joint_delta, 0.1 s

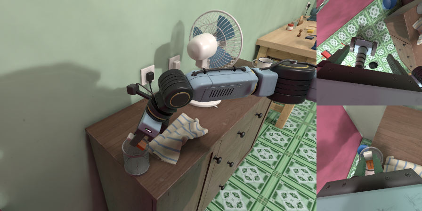R joints 81 38 -76 55 65 -66 30, 684 -381 930, 49 -9 -87, -19 -98 0, 21. L joints 133 1 -105 66 -46 97 -118, 421 -31 1201, 0 0 -100, 0 -100 0, 110. Torso joints 242. Camera 626 23 1337, -1 -81 -58, -100 0 2

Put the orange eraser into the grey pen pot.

R477494501487491525499491 L500500500501500500500500
